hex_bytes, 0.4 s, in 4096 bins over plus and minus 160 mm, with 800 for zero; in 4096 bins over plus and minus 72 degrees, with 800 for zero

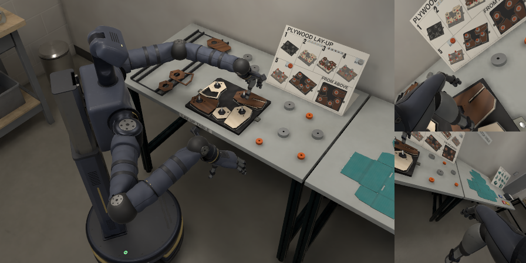R 55 1196 944, 0 100 0, 95 0 31, 96, tips 15 -12 123, 21 106 124, 4 106 125, -13 107 122, -28 104 102. L 213 1274 1488, -3 100 -3, -60 -4 -80, 91, tips 15 6 125, 24 -99 126, 7 -101 125, -10 -41 58, -22 -40 52. Base. Camera 1351, -3 72 69, 100 4 0

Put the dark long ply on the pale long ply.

8008008008008008000008008008008008008008008008008008008008008008004015227138117F781B0748008008008017F27FF7F480E8018027DD83F80380A824800800800
